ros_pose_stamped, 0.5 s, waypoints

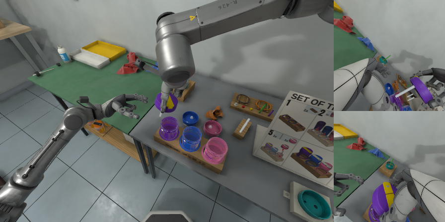R 508 -2 237, -5 22 -97, 91 -40 -14, 77, tips 11 4 134, 26 97 136, 7 97 135, -11 46 60. L 534 108 178, -21 -97 -12, -97 19 14, 85, tips 10 0 133, 25 -102 136, 7 -101 136, -11 -44 71. Base. Camera 134 1 607, 66 0 -75, 0 -100 0
right_pose: {position: {x: 0.5080, y: -0.0018, z: 0.2374}, orientation: {x: -0.836, y: -0.537, z: -0.039, w: 0.106}}
right_gripper: {position: 0.0768}
right_thumb: {thumb_x: 0.0110, thumb_y: 0.0043, thumb_z: 0.1339}
right_index: {index_x: 0.0261, index_y: 0.0973, index_z: 0.1357}
right_middle: {middle_x: 0.0071, middle_y: 0.0972, middle_z: 0.1352}
right_ring: {ring_x: -0.0107, ring_y: 0.0463, ring_z: 0.0601}
left_pose: {position: {x: 0.5336, y: 0.1084, z: 0.1779}, orientation: {x: 0.510, y: -0.548, z: 0.381, w: 0.543}}
left_gripper: {position: 0.0853}
left_thumb: {thumb_x: 0.0103, thumb_y: 0.0001, thumb_z: 0.1335}
left_index: {index_x: 0.0254, index_y: -0.1016, index_z: 0.1357}
left_middle: {middle_x: 0.0068, middle_y: -0.1011, middle_z: 0.1358}
left_ring: {ring_x: -0.0106, ring_y: -0.0435, ring_z: 0.0708}
base: {forward: 0.0000, left: 0.0000, turn_left: 0.000}

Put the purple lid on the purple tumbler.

right_pose: {position: {x: 0.4987, y: -0.0094, z: 0.2367}, orientation: {x: -0.793, y: -0.609, z: -0.001, w: 0.003}}
right_gripper: {position: 0.0618}
right_thumb: {thumb_x: 0.0090, thumb_y: 0.0283, thumb_z: 0.1329}
right_index: {index_x: 0.0249, index_y: 0.0864, index_z: 0.1358}
right_middle: {middle_x: 0.0069, middle_y: 0.0852, middle_z: 0.1335}
right_ring: {ring_x: -0.0107, ring_y: 0.0456, ring_z: 0.0602}
left_pose: {position: {x: 0.5261, y: 0.0957, z: 0.1769}, orientation: {x: 0.488, y: -0.635, z: 0.363, w: 0.476}}
left_gripper: {position: 0.0856}
left_thumb: {thumb_x: 0.0107, thumb_y: 0.0002, thumb_z: 0.1335}
left_index: {index_x: 0.0254, index_y: -0.1015, index_z: 0.1356}
left_middle: {middle_x: 0.0068, middle_y: -0.1013, middle_z: 0.1358}
left_ring: {ring_x: -0.0106, ring_y: -0.0440, ring_z: 0.0705}
